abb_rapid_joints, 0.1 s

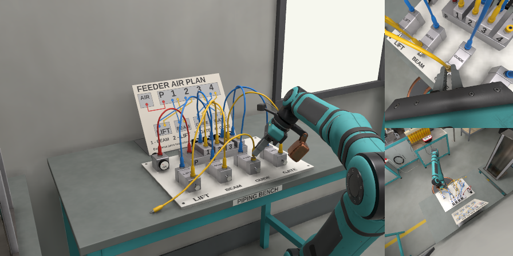R joints 16 -38 134 36 78 97, 333 53 97, 29 51 -81, 87 -49 1, 11. Camera -724 596 623, 90 -27 -35, -29 -96 -3
MoveAbsJ [16.1,-38.4,133.8,35.6,77.5,97.5], vmax, fine, tool0;
g_MoveTo 11.4;

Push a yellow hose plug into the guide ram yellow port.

MoveAbsJ [14.8,-38.1,134.9,34.3,75.9,98.2], vmax, fine, tool0;
g_MoveTo 0.0;
